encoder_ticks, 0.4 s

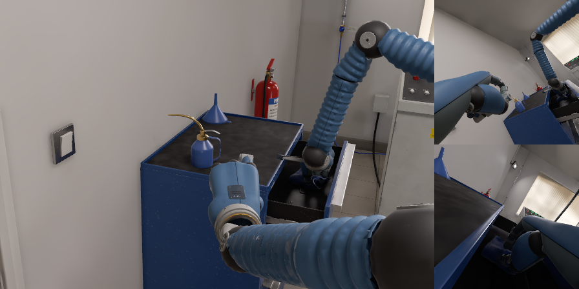R joints 112 18 -3 98 79 60 -9, 600 -681 36, 7 -39 -92, -8 -92 38, 23, tips 29 67 196, 37 116 200, 7 116 200, -22 117 194. L joints 107 49 47 105 -114 31 23, 687 68 292, 32 -70 -64, -27 58 -77, 0, tips 56 -124 151, 50 -175 193, 10 -64 104, -18 -60 95. Torso joints 333. Camera 411 1042 840, 30 -88 -37, -94 -33 4
3318,2254,2019,3158,2943,2736,1945,23,29,67,196,37,116,200,7,116,200,-22,117,194,3268,2605,2587,3248,751,2404,2313,0,56,-124,151,50,-175,193,10,-64,104,-18,-60,95,333

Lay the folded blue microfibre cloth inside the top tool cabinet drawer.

3351,2297,2019,3167,2937,2683,1909,25,29,64,197,37,117,200,7,116,200,-22,117,194,3268,2605,2587,3248,751,2404,2312,0,56,-124,151,51,-175,194,10,-64,103,-18,-61,95,333
